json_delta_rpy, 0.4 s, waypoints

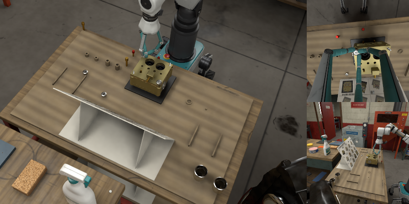R 558 57 130, 0 0 -100, 50 87 0, 13, tips 0 -17 199, 6 3 195, -10 11 197. Base. Camera 1451 535 1250, -51 -24 -83, -51 86 7

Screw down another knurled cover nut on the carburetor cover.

{"arm": {"position": {"x": 1.9, "y": 0.0, "z": 2.7}, "rotation": {"roll": -0.1, "pitch": 0.2, "yaw": 0.0}, "grip": 0.00, "thumb": {"thumb_x": 0.0, "thumb_y": 11.9, "thumb_z": -2.8}, "index": {"index_x": -3.6, "index_y": -1.6, "index_z": -0.8}, "middle": {"middle_x": 9.4, "middle_y": -10.6, "middle_z": -2.7}}, "base": {"forward": -0.2, "left": 0.0, "turn_left": 0.0}}
